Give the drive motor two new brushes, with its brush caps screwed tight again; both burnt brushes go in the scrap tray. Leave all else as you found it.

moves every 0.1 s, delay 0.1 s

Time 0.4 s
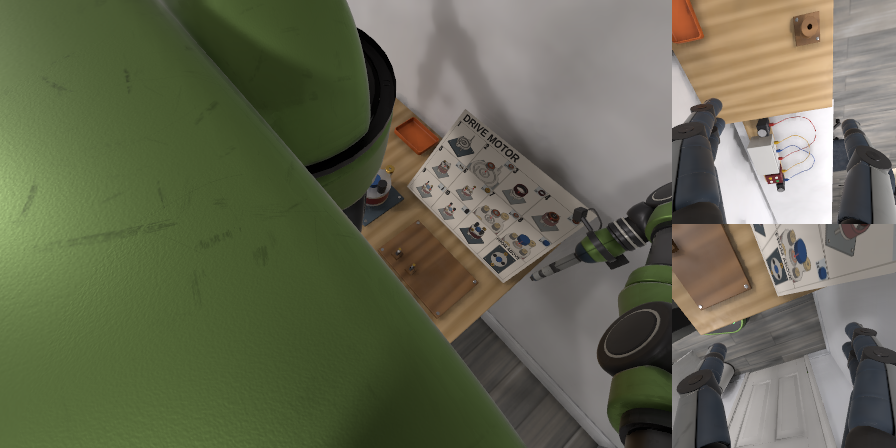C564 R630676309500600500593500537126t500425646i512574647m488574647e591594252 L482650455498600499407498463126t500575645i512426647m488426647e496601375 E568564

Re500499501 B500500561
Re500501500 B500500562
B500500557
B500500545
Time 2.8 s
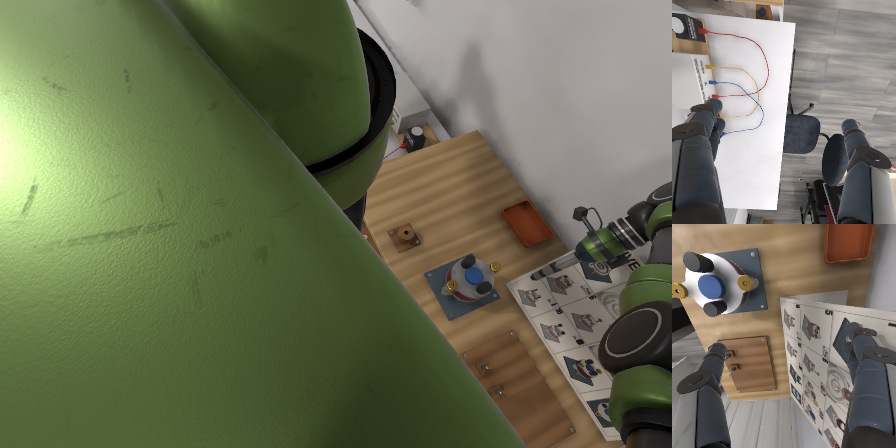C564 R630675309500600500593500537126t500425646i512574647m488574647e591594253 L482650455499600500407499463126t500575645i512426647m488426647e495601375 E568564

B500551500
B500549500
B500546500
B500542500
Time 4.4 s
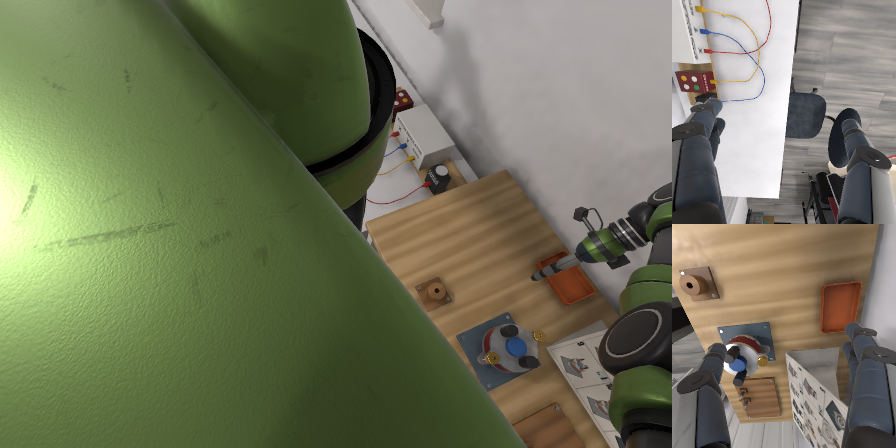C564 R630675309500600500593500537126t500425646i512574647m488574647e591594254 L482650455499600500407499463126t500575645i512426647m488426647e494601376 E568564

hold
hold
hold
hold
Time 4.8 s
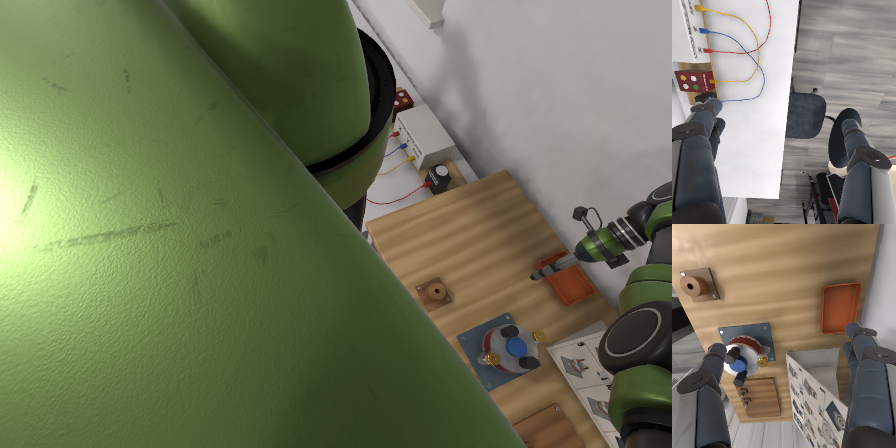C564 R630675308500600500593500537126t500425646i512574647m488574647e591594253 L482650455499600499407499463126t500575645i512426647m488426647e495601375 E568564

E499500
E486500
E462499
E429497
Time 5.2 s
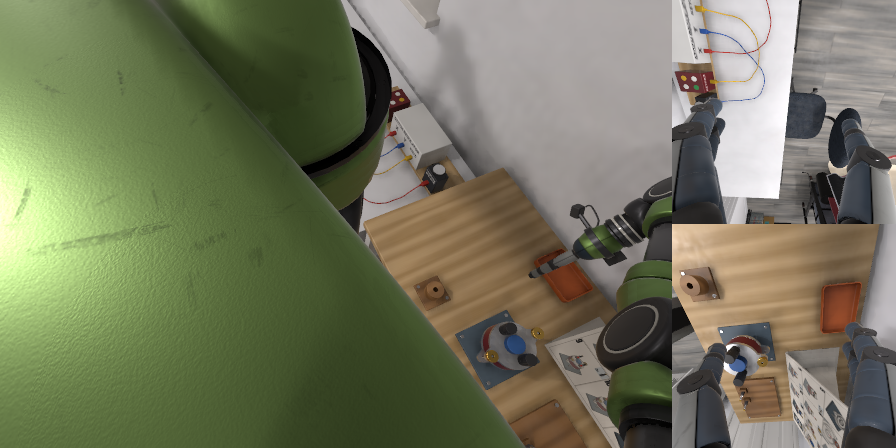C564 R628675312500600500592500540126t500425646i512574647m488574647e591594256 L476650455499600499408499460126t500575645i512426647m488426647e491601375 E567564

R497498497 E397496
E371495
E356495
E352495
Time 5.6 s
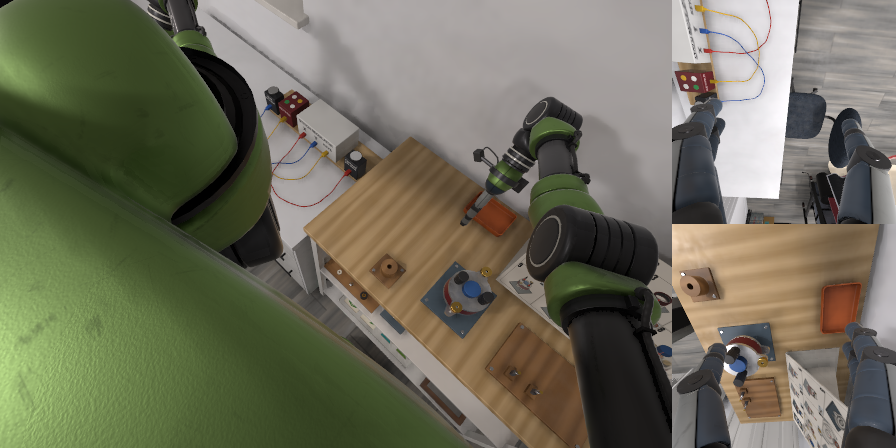C563 R584675359500600500566500575126t500425646i512574647m488574647e574594292 L386650423499600499434499425126t500575645i512426647m488426647e433601357 E542563

E360495
E379496
E408497
E443498
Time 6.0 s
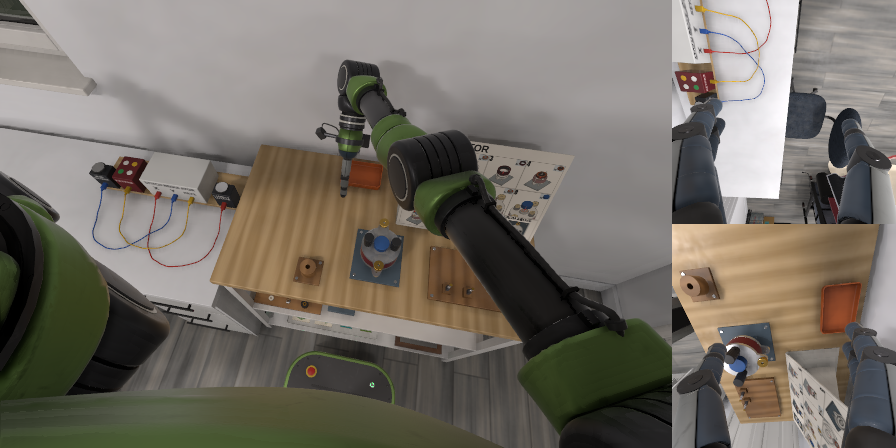C562 R495676383500600500509500600126t500425646i512574647m488574647e526594323 L297651319500600499491499400126t500575645i512426647m488426647e374602293 E506562

hold
hold
hold
hold
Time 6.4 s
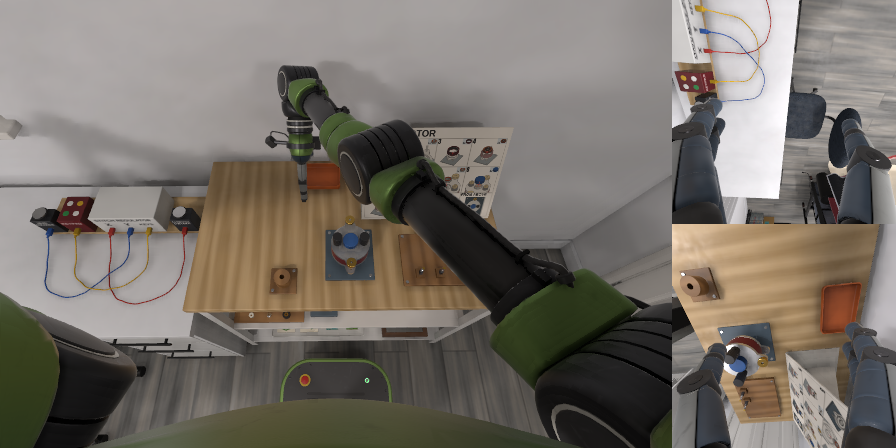C562 R481676382500600500500500600126t500425646i512574647m488574647e518594325 L290651298500600499501499400126t500575645i512426647m488426647e369602280 E500562

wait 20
R503499497501501500500t500503500i500497500m500497500 L505500499500501500500t500497500i500504500m500504500
R504501498501502500500t500511500i500489500m500489500 L509501500500503500500t500488500i500512500m500512500
R506504500503505500500t500512500i500488500m500488500 L517504502500507500500t500488500i500512500m500512500
R508506502504508500500t500511499i500489499m500489499 L525507504500511500500t500489500i500511500m500511500
